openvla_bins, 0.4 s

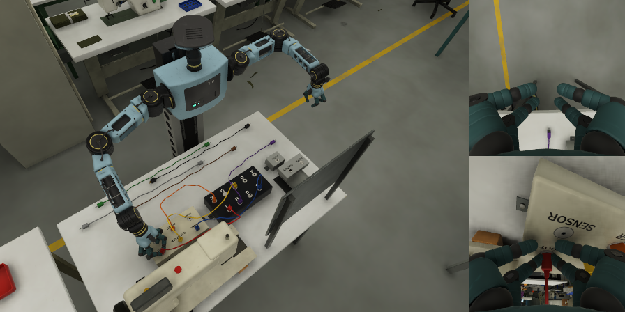R -312 389 1214, 36 73 59, 54 -67 51, 20, tips 19 -19 109, 19 18 108, -19 10 128, -19 -10 128. L 425 -298 1582, 10 45 89, 58 70 -42, 24, tips 19 20 109, 19 -20 109, -19 -20 131, -19 20 131. Base. Camera 1306, 6 -55 -83

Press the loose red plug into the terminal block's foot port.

128 130 130 128 128 128 47 128 128 128 128 128 128 128 128 128 128 128 128 128 128 128 128 128 128 53 128 128 128 128 128 128 128 128 128 128 128 128 128 128 128
